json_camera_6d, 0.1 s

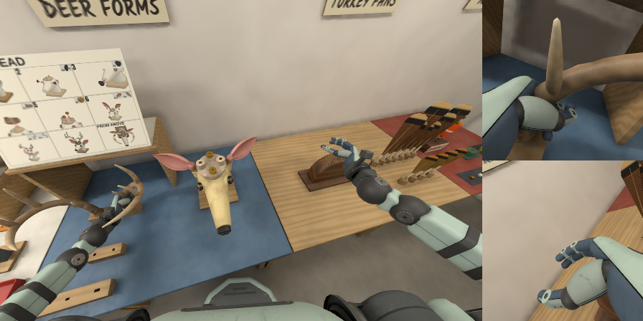R 307 -57 559, -61 -49 62, 79 -38 48, 46, tips 13 10 105, 20 69 106, 5 68 106, -8 34 56. L -433 141 680, 61 -27 75, 75 49 -44, 0, tips 21 -43 97, 17 -31 63, 4 -27 59, -9 -23 74. Base. Head -3 48. Camera 670, 0 -66 -75
{"right": {"position": [0.307, -0.057, 0.559], "rotation": [-0.001, -0.783, -0.622, 0.789, -0.383, 0.480], "gripper": 0.046, "thumb": [0.013, 0.010, 0.105], "index": [0.020, 0.069, 0.106], "middle": [0.005, 0.068, 0.106], "ring": [-0.008, 0.034, 0.056]}, "left": {"position": [-0.433, 0.141, 0.680], "rotation": [0.250, -0.831, -0.497, 0.755, 0.489, -0.438], "gripper": 0.000, "thumb": [0.021, -0.043, 0.097], "index": [0.017, -0.031, 0.063], "middle": [0.004, -0.027, 0.059], "ring": [-0.009, -0.023, 0.074]}, "base": [0.000, 0.000, 0.000], "head": [-0.054, 0.841]}

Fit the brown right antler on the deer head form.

{"right": {"position": [0.307, -0.057, 0.559], "rotation": [0.001, -0.783, -0.622, 0.789, -0.382, 0.481], "gripper": 0.046, "thumb": [0.013, 0.010, 0.105], "index": [0.020, 0.069, 0.106], "middle": [0.005, 0.068, 0.106], "ring": [-0.008, 0.034, 0.055]}, "left": {"position": [-0.432, 0.138, 0.677], "rotation": [0.250, -0.835, -0.490, 0.756, 0.485, -0.440], "gripper": 0.000, "thumb": [0.022, -0.045, 0.096], "index": [0.017, -0.030, 0.062], "middle": [0.004, -0.027, 0.057], "ring": [-0.009, -0.023, 0.074]}, "base": [0.000, 0.000, 0.000], "head": [-0.054, 0.841]}
